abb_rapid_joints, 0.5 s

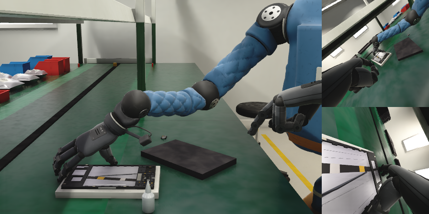R joints 48 22 -20 66 -6 -71 17, 676 -434 10, -8 -42 -90, 97 -26 3, 96, tips 17 -25 116, 31 120 114, 6 122 116, -19 121 112. L joints 87 36 -82 103 81 -45 0, 537 25 168, 8 -17 -98, -40 90 -19, 0, tips 35 -77 95, 30 -110 121, 6 -40 65, -13 -37 59. Torso joints 297. Camera 1127 300 380, -68 -70 -23, -71 70 -1
T_ROB_R: MoveAbsJ [47.6,22.4,-19.5,65.8,-5.9,-70.8,17.2], vmax, fine, tool0;
T_ROB_R: g_MoveTo 96.0;
T_ROB_R: Set_thumb [17.5,-25.0,116.0];
T_ROB_R: Set_index [30.7,120.4,114.1];
T_ROB_R: Set_middle [5.6,121.6,115.9];
T_ROB_R: Set_ring [-19.5,121.2,112.2];
T_ROB_L: MoveAbsJ [86.5,36.4,-82.2,103.1,81.3,-45.2,-0.3], vmax, fine, tool0;
T_ROB_L: g_MoveTo 0.0;
T_ROB_L: Set_thumb [35.5,-77.2,94.5];
T_ROB_L: Set_index [29.5,-110.0,120.8];
T_ROB_L: Set_middle [5.6,-40.2,64.8];
T_ROB_L: Set_ring [-13.0,-37.1,59.3];
Set_torso [297.3];

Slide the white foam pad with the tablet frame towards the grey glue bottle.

T_ROB_R: MoveAbsJ [47.8,22.4,-19.4,63.9,-5.9,-69.1,17.2], vmax, fine, tool0;
T_ROB_R: Set_thumb [17.9,-30.4,112.8];
T_ROB_R: Set_index [30.6,120.2,113.7];
T_ROB_R: Set_ring [-19.0,121.2,112.2];
T_ROB_L: MoveAbsJ [86.5,36.4,-82.2,103.0,81.4,-45.2,-0.3], vmax, fine, tool0;
T_ROB_L: g_MoveTo 0.2;
T_ROB_L: Set_thumb [35.4,-77.3,94.5];
T_ROB_L: Set_index [29.2,-109.5,120.9];
T_ROB_L: Set_middle [5.6,-40.2,64.6];
T_ROB_L: Set_ring [-12.5,-37.2,59.2];
